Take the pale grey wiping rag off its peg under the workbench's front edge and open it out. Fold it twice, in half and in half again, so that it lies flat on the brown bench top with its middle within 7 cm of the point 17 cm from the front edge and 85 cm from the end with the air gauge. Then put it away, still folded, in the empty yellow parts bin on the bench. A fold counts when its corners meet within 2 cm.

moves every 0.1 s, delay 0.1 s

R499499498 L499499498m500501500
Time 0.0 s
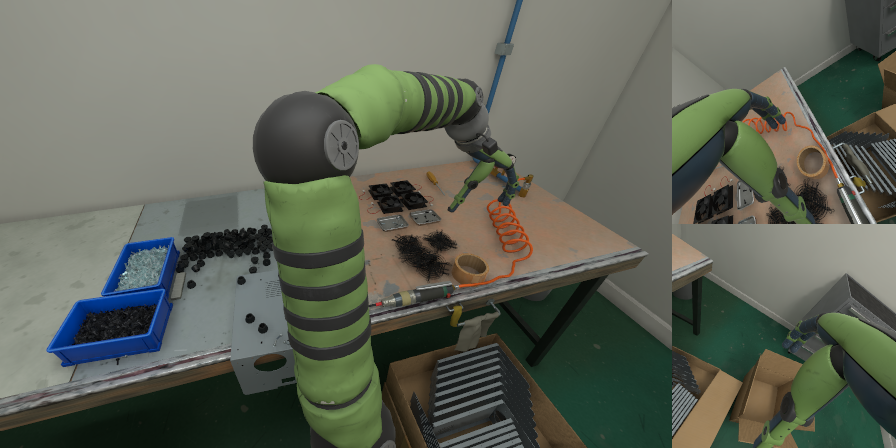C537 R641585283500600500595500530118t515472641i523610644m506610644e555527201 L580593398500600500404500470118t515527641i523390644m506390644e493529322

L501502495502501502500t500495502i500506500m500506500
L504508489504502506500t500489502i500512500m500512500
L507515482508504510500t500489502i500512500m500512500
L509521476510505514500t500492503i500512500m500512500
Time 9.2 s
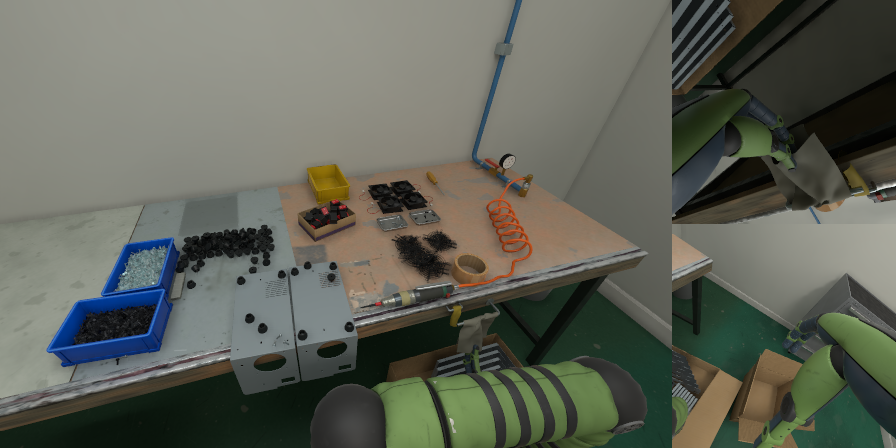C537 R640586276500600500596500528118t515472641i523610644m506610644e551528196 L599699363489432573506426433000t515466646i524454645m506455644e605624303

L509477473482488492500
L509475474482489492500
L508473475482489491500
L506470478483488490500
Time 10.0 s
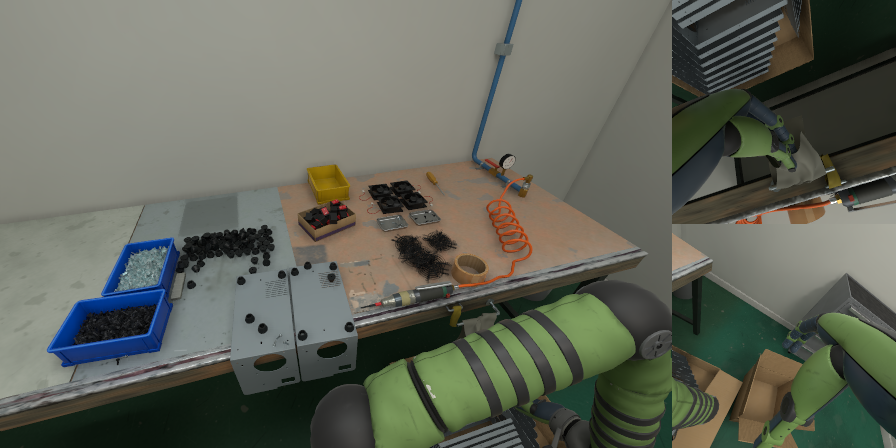C537 R640586276500600500596500528118t515472641i523610644m506610644e551528196 L602683347457475586500404472000t515466646i524454645m506455644e595586311

L500461486486488487500
L500461486486488487500
L500460487487487486500
L499460488488487486500
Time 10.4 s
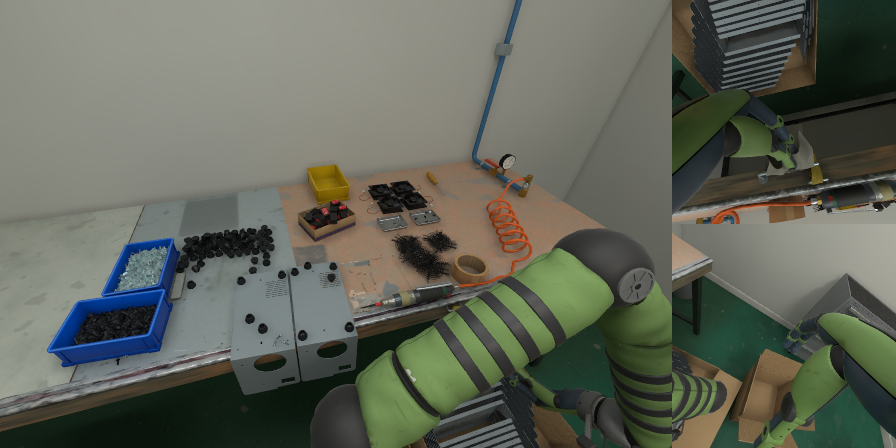C537 R640586276500600500596500528118t515472641i523610644m506610644e551528196 L602671341442498582487402488000t515466646i524454645m506455644e583569318

L496460491489486485500
L493461497493485485500
L491461502497484484500
L490463506501484484500
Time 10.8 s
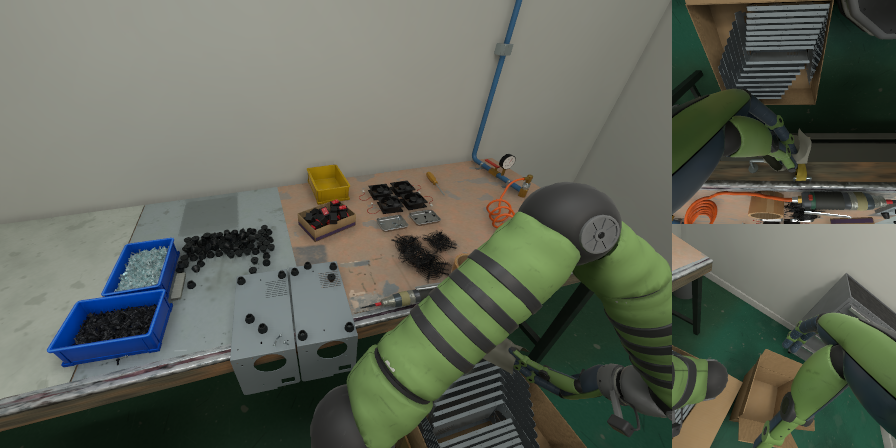C537 R640586276500600500596500528118t515472641i523610644m506610644e551528196 L600658337431520570470405498000t515466646i524454645m506455644e569555323

L488463508503484484500
L487464509504483485500
L487463509504483485500
L487463509504483485500
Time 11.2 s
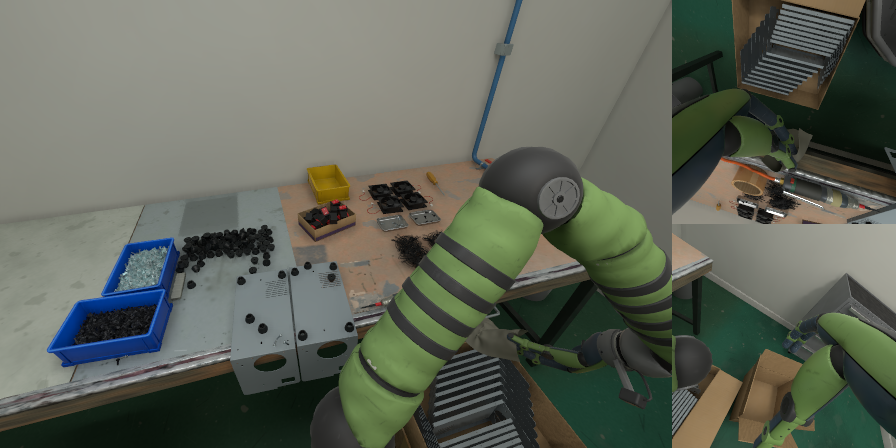C537 R640586276500600500596500528118t515472641i523610644m506610644e551528196 L596646339424534556453413488000t515466646i524454645m506455644e555545324

L487463509503484485500
L486464509503484485500
L486464509504484485500
L486464508504483485500
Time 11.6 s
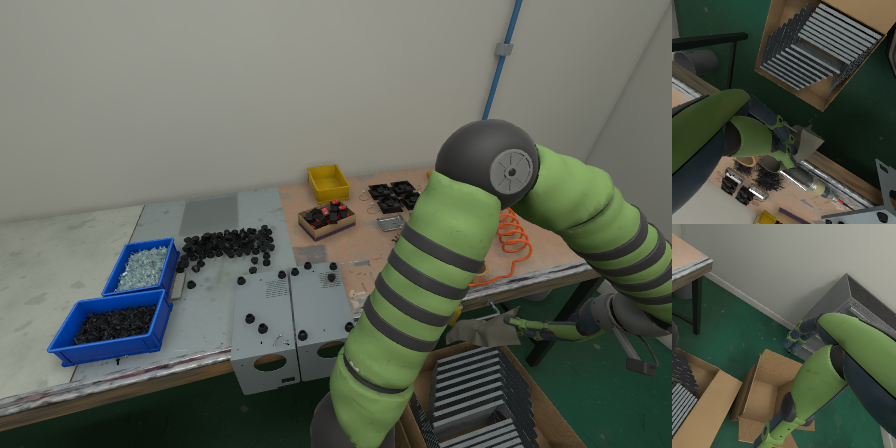C537 R640586276500600500596500528118t515472641i523610644m506610644e551528196 L591634342422546541441423474000t515466646i524454645m506455644e540538325

L486463508504484485500
L486463509504484484500
L485464509504484484500
L483466512504483485500
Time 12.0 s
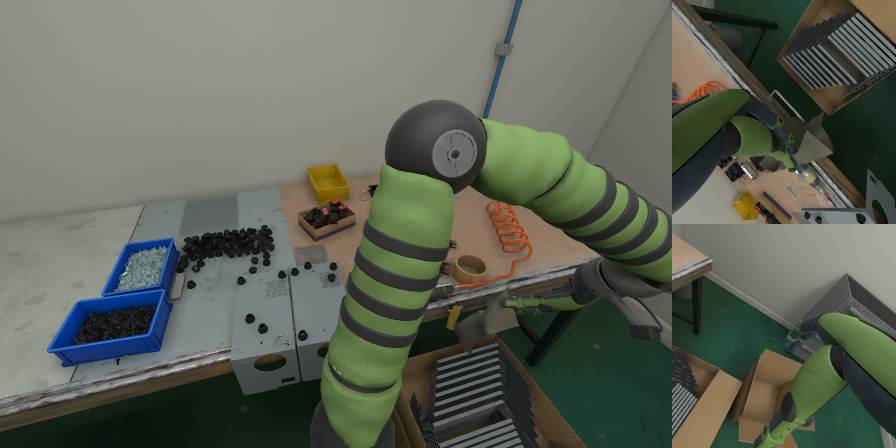C537 R640586276500600500596500528118t515472641i523610644m506610644e551528196 L587622344425560528434437458000t515466646i524454645m506455644e524533324

L480469515503483486500
L476473521504483486500
L473476525504483486500
L470479529504482487500
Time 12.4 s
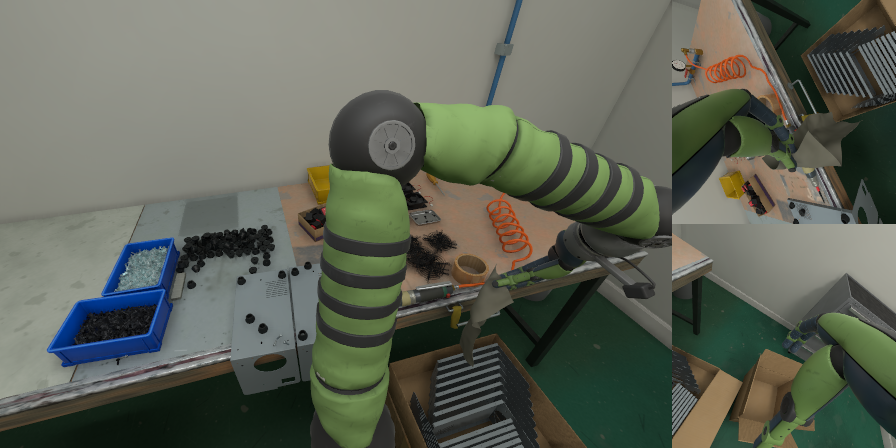C537 R640586276500600500596500528118t515472641i523610644m506610644e551528196 L581611349433572516435452442000t515466646i524454645m506455644e509531323

L468481531504482487500
L467482532504482487500
L466482532505482487500
L466482532504482487500
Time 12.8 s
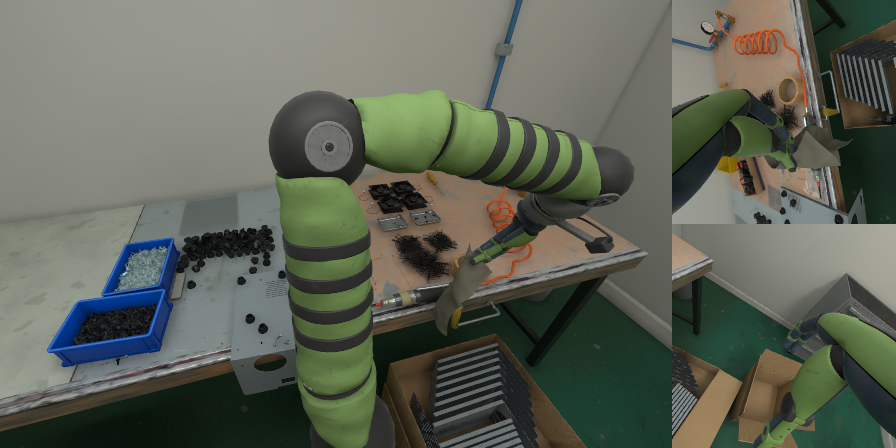C537 R640585277500600500596500527118t515472641i523610644m506610644e551527197 L570604361443582506442465426000t515466646i524454645m506455644e494530322

L467482532504482488500
L467482532504481488500
L467483531505481487500
L466483531505482487500
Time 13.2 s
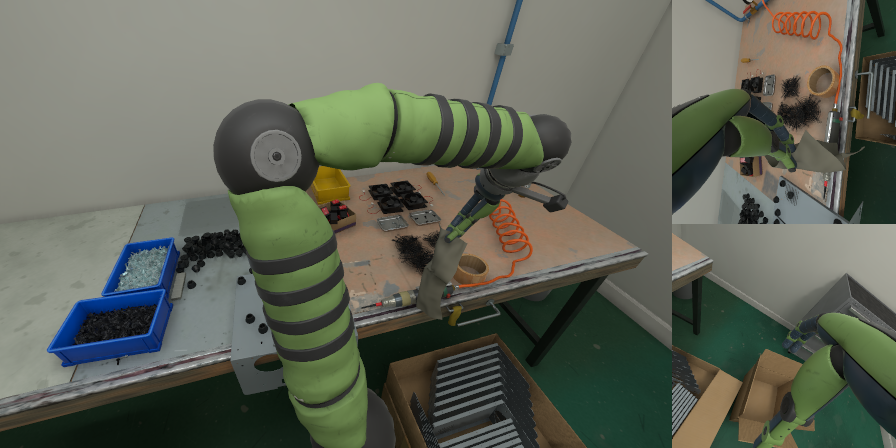C537 R641585283500600500595500530118t515472641i523610644m506610644e555527201 L558598376456590497459477412000t515466646i524454645m506455644e482531321

L466483531505482487500
L466484531504482488500
L467486531503481488500
L468490531502480489500
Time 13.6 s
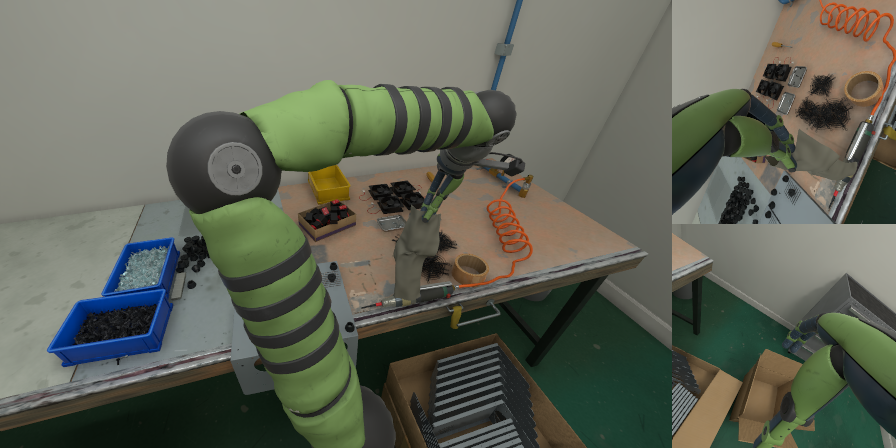C537 R641585283500600500595500530118t515472641i523610644m506610644e555527201 L547593387473596494477487403000t515466646i524454645m506455644e473533316

L470494531501480490500
L471499530500480491500
L471501530499479491500
L472503530499479491500
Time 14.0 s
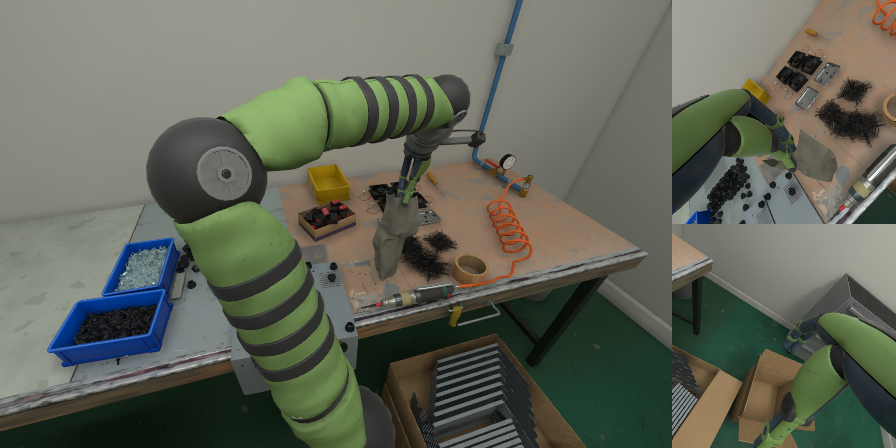C537 R641585283500600500595500530118t515472641i523610644m506610644e555527201 L536591398487599490500490400000t515466646i524454645m506455644e471533313

L473502528499480492500
L478502523499484493500
L483501517499488495500
L490500510500493497500
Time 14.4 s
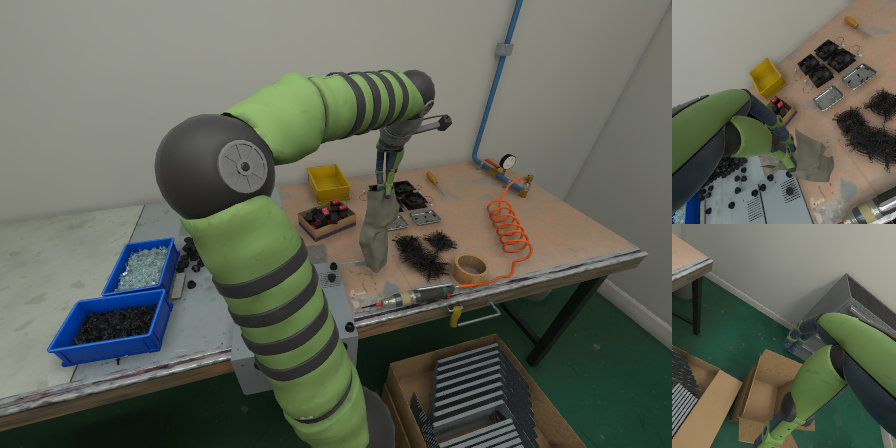C537 R641585283500600500595500530118t515472641i523610644m506610644e555527201 L527592408501599487523487404000t515466646i524454645m506455644e473532314

L495500504
hold
hold
hold
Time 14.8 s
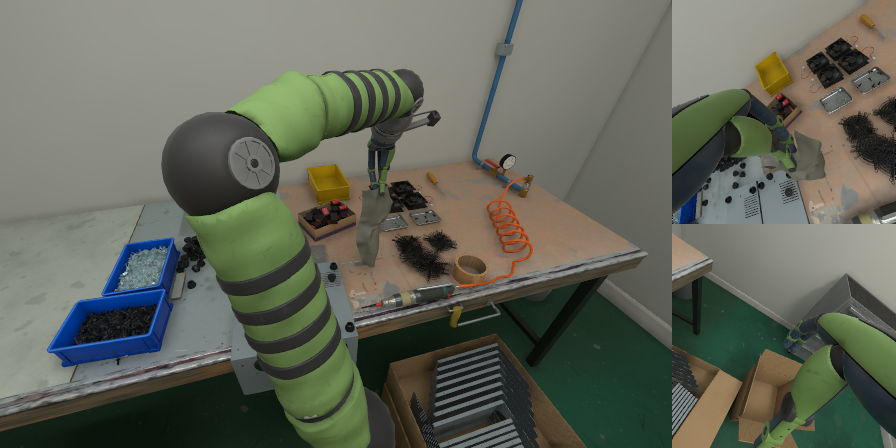C537 R641585283500600500595500530118t515472641i523610644m506610644e555527201 L525593411504599487529486405000t515466646i524454645m506455644e474532314

hold
hold
hold
L500498498
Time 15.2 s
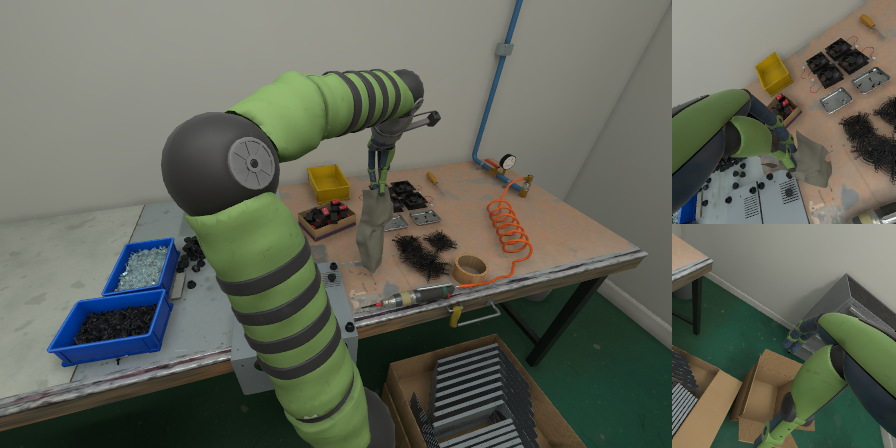C537 R641585283500600500595500530118t515472641i523610644m506610644e555527201 L525593411504599487529486405000t515466646i524454645m506455644e474532314

hold
hold
hold
hold
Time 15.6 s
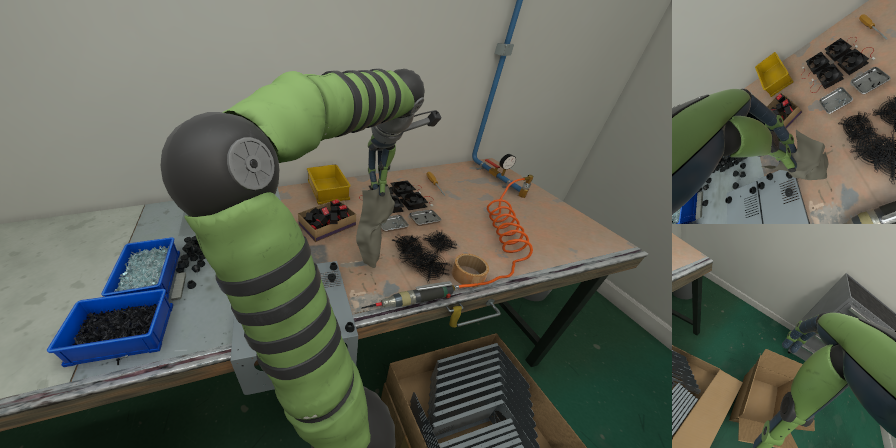C537 R641585283500600500595500530118t515472641i523610644m506610644e555527201 L525593411504599487529487405000t515466646i524454645m506455644e474532314

hold
hold
hold
hold
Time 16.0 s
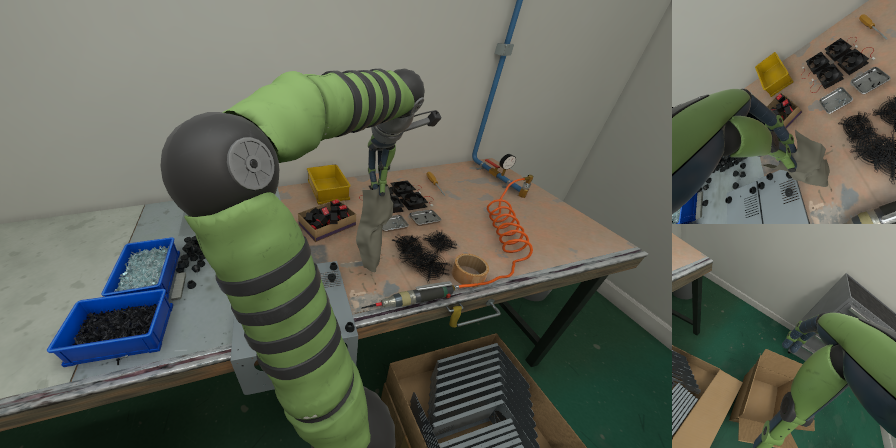C537 R641585283500600500595500530118t515472641i523610644m506610644e555527201 L525593411504599487529486405000t515466646i524454645m506455644e474532314

hold
hold
hold
hold
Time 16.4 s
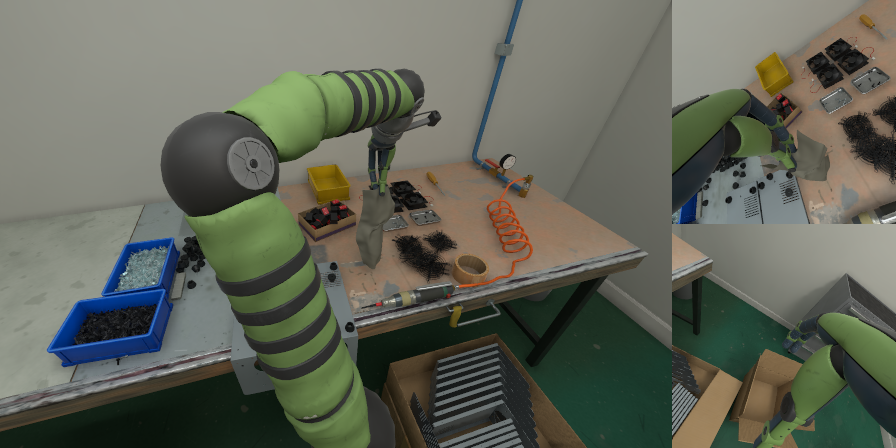C537 R641585283500600500595500530118t515472641i523610644m506610644e555527201 L525593411504599487529486405000t515466646i524454645m506455644e474532314

hold
hold
hold
hold
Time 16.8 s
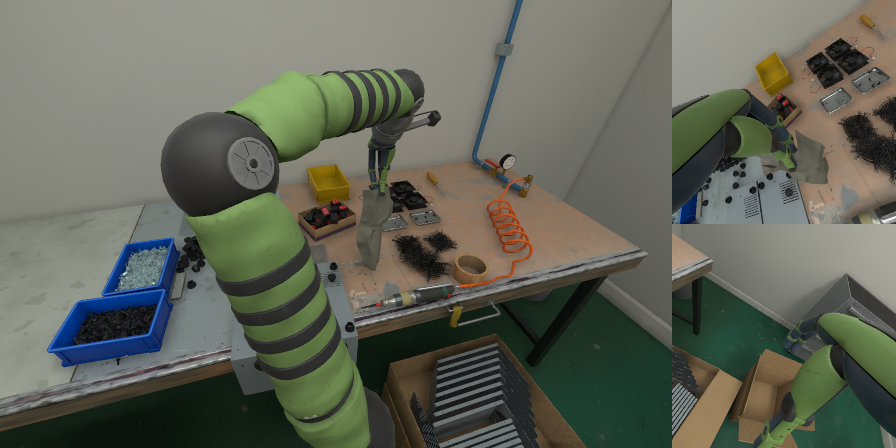C537 R641585283500600500595500530118t515472641i523610644m506610644e555527201 L525593411504599487529486405000t515466646i524454645m506455644e474532314

hold
hold
hold
hold
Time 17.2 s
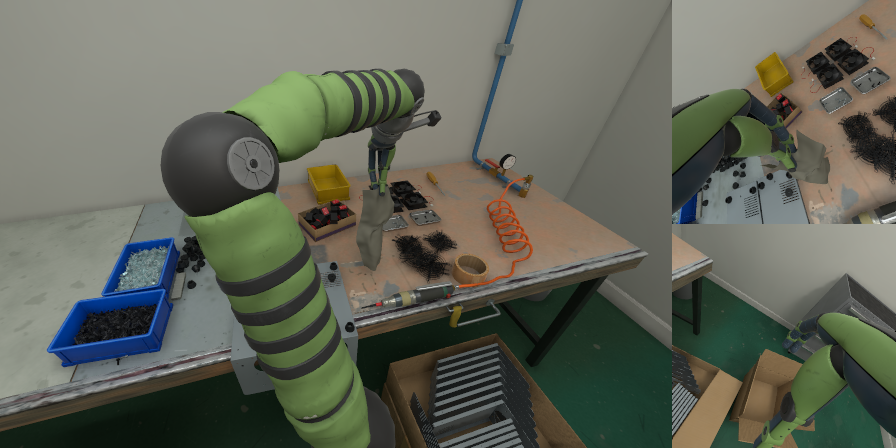C537 R641585283500600500595500530118t515472641i523610644m506610644e555527201 L525593411504599487529486405000t515466646i524454645m506455644e474532314

hold
hold
hold
L496501511
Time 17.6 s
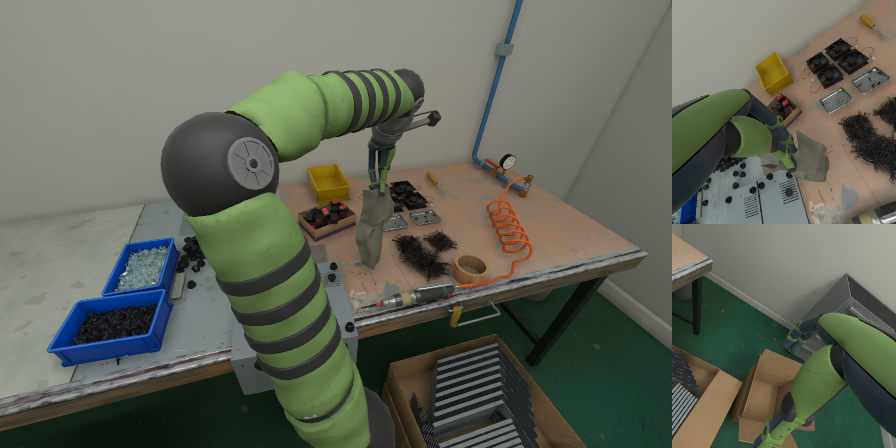C537 R641585283500600500595500530118t515472641i523610644m506610644e555527201 L525593411504599487529486405000t515466646i524454645m506455644e474532314

L492503526
L488505541501499500500
L486506548
L484506552502500500500
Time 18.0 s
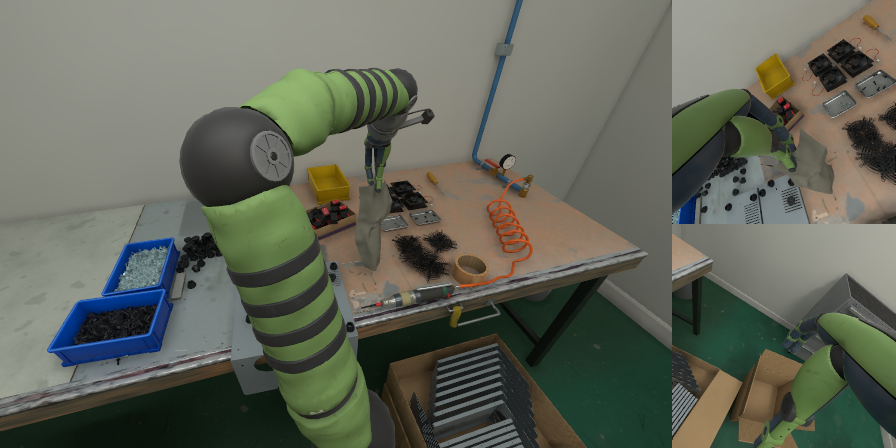C537 R641585283500600500595500530118t515472641i523610644m506610644e555527201 L523594419504599487529486405000t515466646i524454645m506455644e478532318

L484507553503500500500
L486511548
L488517539502500501500
L493525521
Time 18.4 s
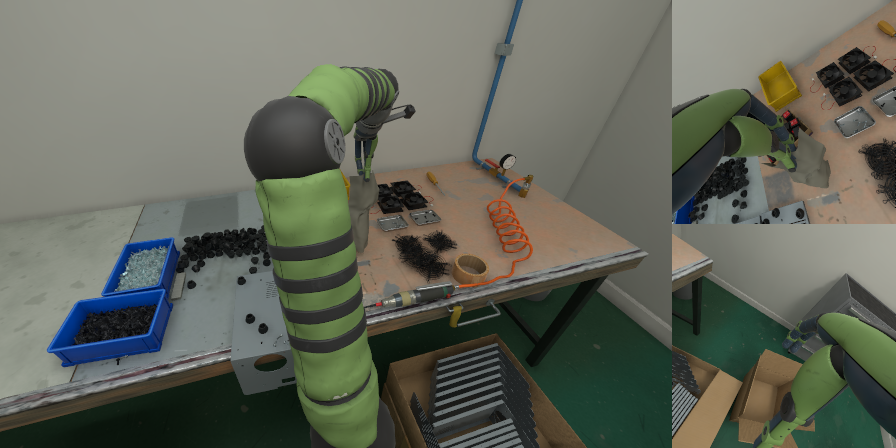C537 R641585283500600500595500530118t515472641i523610644m506610644e555527201 L517597437504599489529488405000t515466646i524454645m506455644e491532328

L498532504
L502534488
L505534480
L506532475
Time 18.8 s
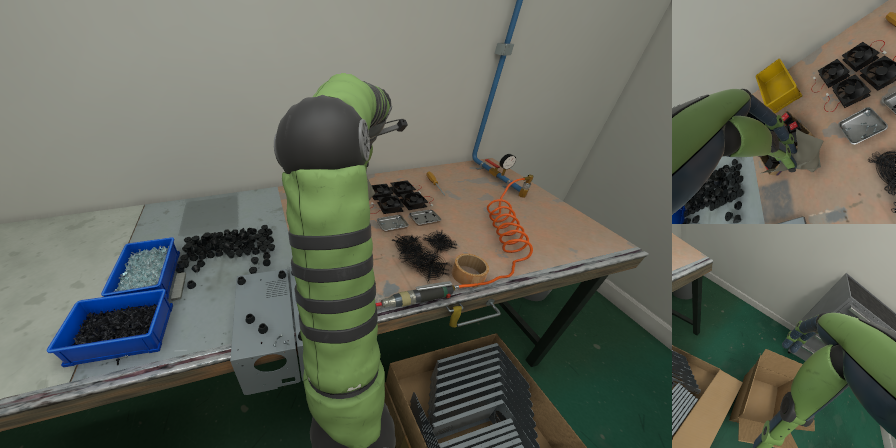C537 R641585283500600500595500530118t515472641i523610644m506610644e555527201 L516608442503599489529489405000t515466646i524454645m506455644e496533331

L507531473
L507530471
L507529471
L507529471
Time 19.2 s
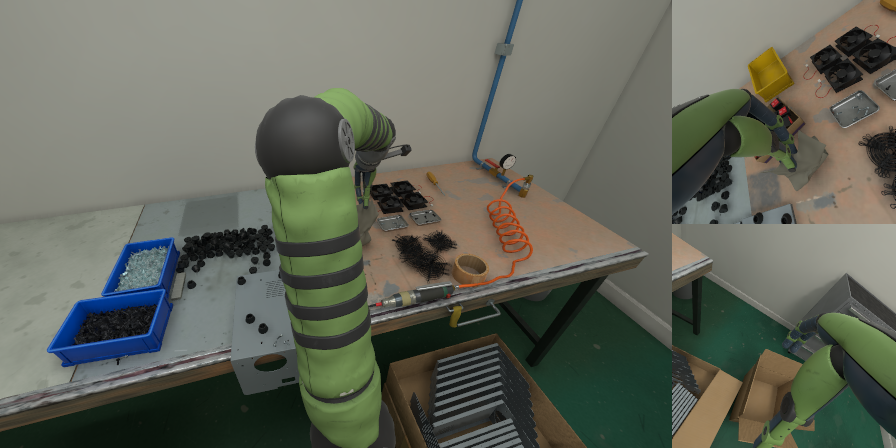C537 R641585283500600500595500530118t515472641i523610644m506610644e555527201 L518619433503599490529489405000t515466646i524454645m506455644e491532328

L507529471
L507529471
L507529472
L507527472
